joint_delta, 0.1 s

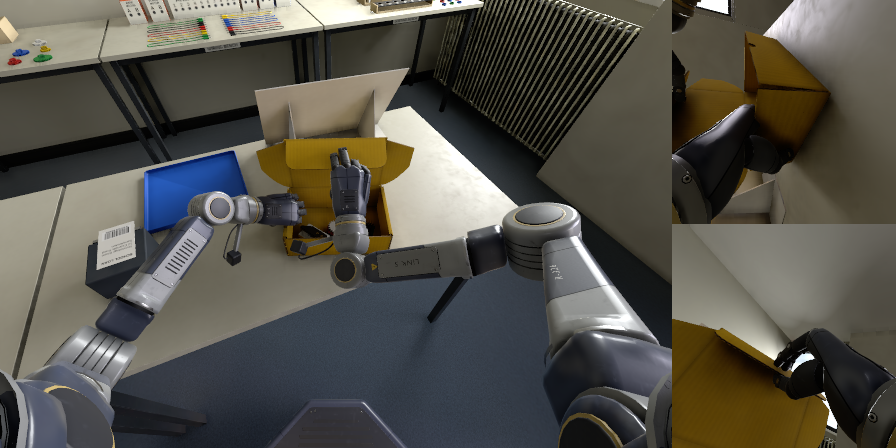R joints 15 67 -118 85 -51 -93 120, 592 -6 1058, 98 5 -19, 19 0 98, 9, tips 16 35 124, 25 59 127, 8 61 126, -10 43 56, -22 42 51. L joints 47 42 -70 80 71 -50 -93, 591 123 876, 64 -4 -77, 2 100 -3, 4, tips 15 -39 123, 19 -57 124, 3 -58 124, -13 -57 121, -28 -57 110. Torso joints 604. Base. Head 0 52. Camera 107 0 1459, 62 0 -78, 0 -100 0

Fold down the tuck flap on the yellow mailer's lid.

R517505510537540524472512t500489499i500510498m499508498r500498504l500498503 L506490500496509509472496t503470485i500517492m501506497r501504498l501502499 B500500500 E501499
